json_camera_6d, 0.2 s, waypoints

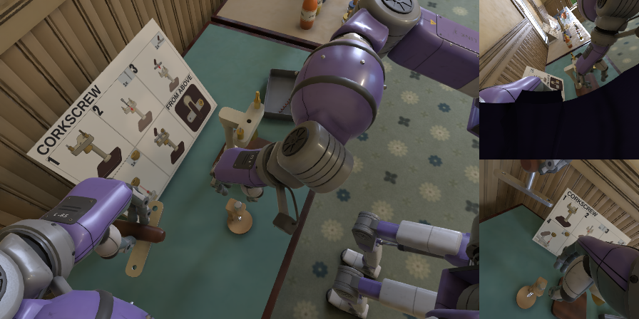R -3 62 532, 3 46 89, -90 -37 22, 35, tips 14 22 125, 24 71 125, 7 72 125, -10 40 66. L -147 96 385, 3 47 88, -14 88 -46, 16, tips 15 -31 124, 25 -61 125, 7 -63 125, -10 -43 56. Camera 702, -3 -47 -88
{"right": {"position": [-0.003, 0.062, 0.532], "rotation": [-0.428, 0.807, -0.408, -0.903, -0.366, 0.225], "gripper": 0.035, "thumb": [0.014, 0.022, 0.125], "index": [0.024, 0.071, 0.125], "middle": [0.007, 0.072, 0.125], "ring": [-0.010, 0.040, 0.066]}, "left": {"position": [-0.147, 0.096, 0.385], "rotation": [0.989, 0.112, -0.096, -0.143, 0.877, -0.459], "gripper": 0.016, "thumb": [0.015, -0.031, 0.124], "index": [0.025, -0.061, 0.125], "middle": [0.007, -0.063, 0.125], "ring": [-0.010, -0.043, 0.056]}}

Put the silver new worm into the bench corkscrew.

{"right": {"position": [-0.003, 0.070, 0.548], "rotation": [-0.427, 0.805, -0.412, -0.904, -0.366, 0.222], "gripper": 0.034, "thumb": [0.015, 0.022, 0.125], "index": [0.024, 0.071, 0.125], "middle": [0.007, 0.072, 0.125], "ring": [-0.010, 0.040, 0.065]}, "left": {"position": [-0.146, 0.095, 0.385], "rotation": [0.989, 0.112, -0.096, -0.143, 0.877, -0.459], "gripper": 0.001, "thumb": [0.018, -0.062, 0.110], "index": [0.021, -0.044, 0.117], "middle": [0.005, -0.049, 0.118], "ring": [-0.010, -0.043, 0.056]}}
